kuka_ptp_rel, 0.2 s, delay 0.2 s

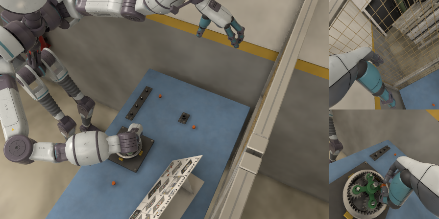R joints 92 37 -74 83 108 -76 -71, 725 -95 64, 1 1 -100, -34 94 0, 4, tips 24 40 134, 27 73 136, 9 56 79. L joints 127 8 -35 42 22 -100 15, 951 189 669, 7 17 -98, -98 -15 -10, 119, tips 21 14 152, 30 -130 154, 6 -130 154. Torso joints 482. Camera 1253 -597 1458, -31 45 -84, 83 56 -1

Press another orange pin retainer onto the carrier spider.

R: PTP_REL {A1 0.94, A2 0.19, A3 0.65, A4 0.74, A5 0.34, A6 -0.99, A7 1.16}
R: GRIP(12.5)
R: SET_index({index_x 0.0, index_y 1.2, index_z -0.5})
R: SET_middle({middle_x 0.0, middle_y -0.5, middle_z 4.2})
L: PTP_REL {A1 -0.04, A2 0.06, A3 0.02, A4 0.20, A5 0.01, A6 -0.11, A7 0.03}
